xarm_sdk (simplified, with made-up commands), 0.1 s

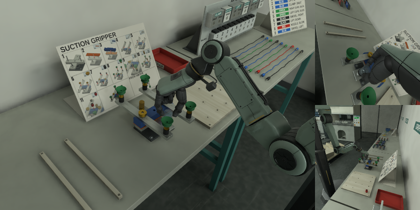R 305 -450 110, -1 0 -100, 90 -43 -1, 13, tips 20 34 148, 21 78 150, 9 54 76, -13 51 68. Base. Camera 611 143 669, -32 -71 -62, -93 36 6
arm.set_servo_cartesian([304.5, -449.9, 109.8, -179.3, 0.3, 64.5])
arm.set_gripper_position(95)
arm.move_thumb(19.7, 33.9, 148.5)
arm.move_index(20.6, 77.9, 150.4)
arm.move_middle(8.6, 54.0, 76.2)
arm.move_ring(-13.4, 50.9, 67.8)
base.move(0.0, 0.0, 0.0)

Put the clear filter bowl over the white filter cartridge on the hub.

arm.set_servo_cartesian([304.6, -450.1, 97.7, -179.3, 0.3, 64.5])
arm.set_gripper_position(0)
arm.move_thumb(20.4, 46.7, 144.6)
arm.move_index(22.7, 64.2, 146.9)
arm.move_middle(8.5, 53.5, 76.3)
arm.move_ring(-13.3, 50.5, 68.0)
